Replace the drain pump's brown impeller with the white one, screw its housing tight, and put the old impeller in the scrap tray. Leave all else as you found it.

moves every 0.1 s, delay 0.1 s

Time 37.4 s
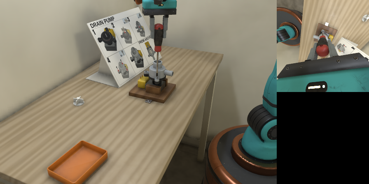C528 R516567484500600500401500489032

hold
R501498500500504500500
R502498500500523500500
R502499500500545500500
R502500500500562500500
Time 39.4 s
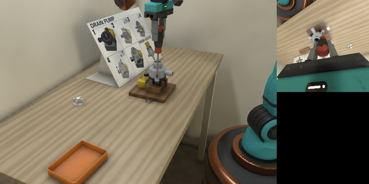C528 R516568483500600500455500411032

R501502501500425500500
R501502500500424500500
R501503500500424500500
R501503500500424500500
R501503501500425500500
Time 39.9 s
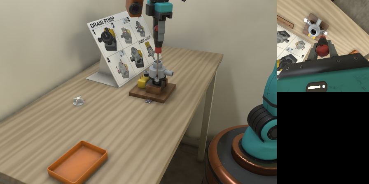C528 R516568483500600500553500415032

R501503501500425500500
R500503501500425500500
R500503500500424500500
R500503500500424500500
R500503500500424500500
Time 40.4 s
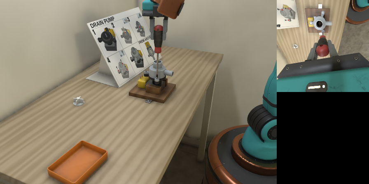C528 R516568484500600500600500500032

R501503500500425500500
R501502500500425500500
R501500500500435500500
R501496500500456500500
R501493500501487500500
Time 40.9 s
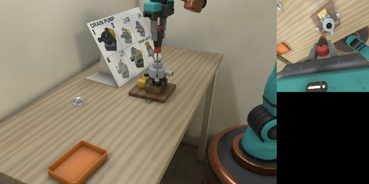C528 R516568484500600499560500580032

R502493500501523500500
R502494500501550500500
R502497500500566501500
R501498500499571501500
R501498500499573501500
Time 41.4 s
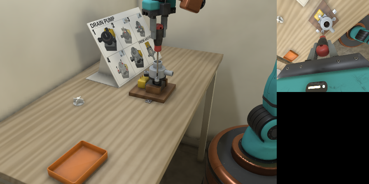C528 R516567483500600501594499535032

R501498500499574501500
R501498501500575500500
R501499501500575500500
R501499501500575500500
R501499500500574501500
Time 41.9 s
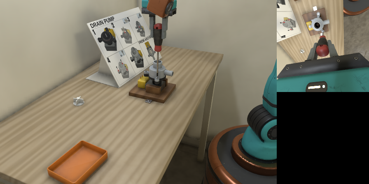C528 R516567484501600500579499438032

R501498500500574501500
R502498500501574501500
R502498500501574500500
R501499500501574500500
R501499500500574500500
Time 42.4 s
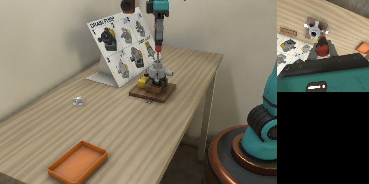C528 R516567483501600500489500401032

R501499500500575500500
R501498500501575500500
R501498500501575500500
R501499500501574500500
R501499500501560500500
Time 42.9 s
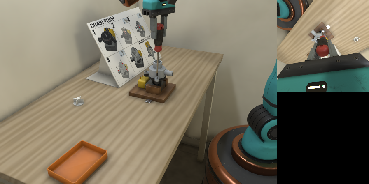C528 R516567483500600499409500458032

R501499500500538500500
hold
hold
hold
hold
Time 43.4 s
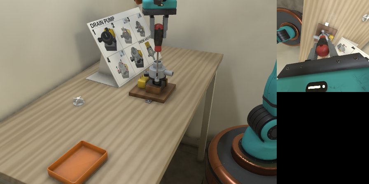C528 R516567483500600500401500489032

R501498501500504500500
R501499501500523500500
R501499501500545500500
R501500500501563500500
R501500500501570500500
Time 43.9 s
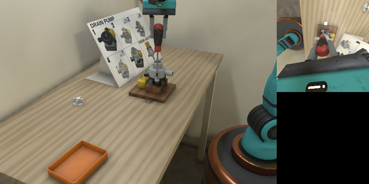C528 R516567484500600500404500526032

R501503500500559499500
R501506500500538499500
R501507501500504499500
R501505500500470500500
R501503501500444500500
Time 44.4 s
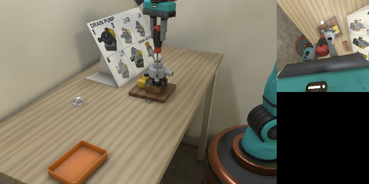C528 R516568483500600500422500562032

R501503500500431500500
R501503500500426500500
R502503500500425500500
R502503500500425500500
R502503501500425500500
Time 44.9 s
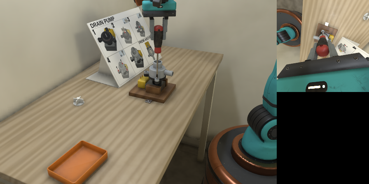C528 R516568483500600500404500472032

R502503501500425500500
R501503501500424500500
R501503501500424500500
R501503501500424500500
R501503501500425500500
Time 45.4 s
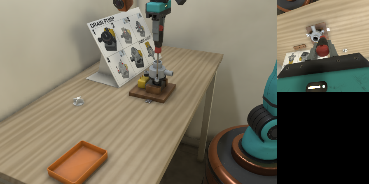C528 R516568483500600500474500403032

R501503501500425500500
R501503501500425500500
R501503501500424500500
R501503501500424500500
R501503500501424500500
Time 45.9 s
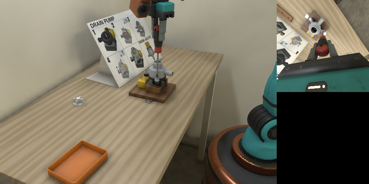C528 R516568484500600499569500427032

R501503500501425500500
R501503500501425500500
R501503501500424500500
R501503501500424500500
R501503500500424500500
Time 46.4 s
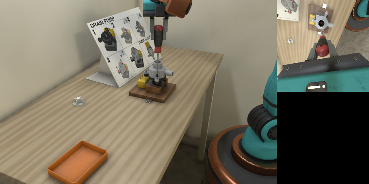C528 R516568484500600499598500520032

R501503500501425500500
R501501500501435500500
R501496500501456500500
R501493501501487500500
R501493501501523500500
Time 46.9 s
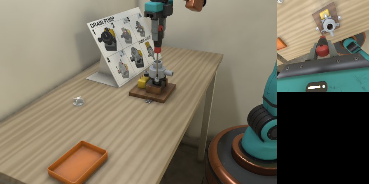C528 R516568484500600500557500582032

R501494501501550500500
R501496500500566500500
R501498500499572500500
R502498500499574501500
R502498500500574501500
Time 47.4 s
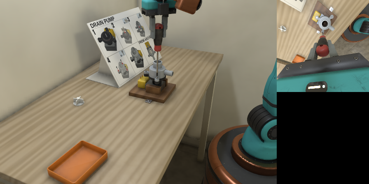C528 R516566484501600500599499515032

R501498500500574501500
R501498500500574501500
R501499500500574501500
R501499500500574501500
R501499500500574501500
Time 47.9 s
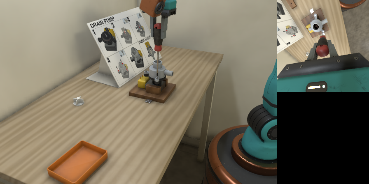C528 R516566484501600500565500424032

R501499501500575501500
R501499501500575500500
R501498501500575500500
R501498500500574500500
R501498500501574500500
